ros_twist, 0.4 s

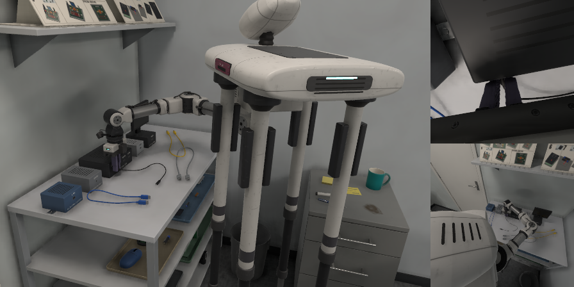R 443 520 42, 0 1 -100, 85 -53 0, 10. Base. Camera -950 537 686, 89 -29 -36, -30 -95 4

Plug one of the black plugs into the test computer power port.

twist: {linear: {x: 0.000, y: 0.000, z: 0.000}, angular: {x: 0.00, y: 0.01, z: 0.00}}
gripper: {position: 0.025}
cmd_vel: {linear: {x: 0.000, y: 0.000}, angular: {z: 0.000}}
